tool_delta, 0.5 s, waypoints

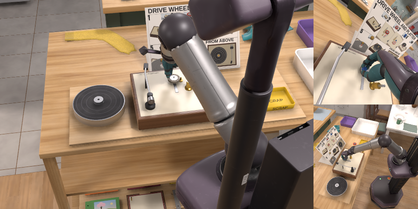R 45 980 1204, 0 100 0, 10 0 100, 6, tips 15 37 124, 24 58 125, 6 60 125, -10 43 56, -22 42 51. Base. Camera 1112, 0 69 72, 100 0 0

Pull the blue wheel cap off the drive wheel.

R532481534500500500494t501511496i499493498m500494498r500500500l500500500 B500500500
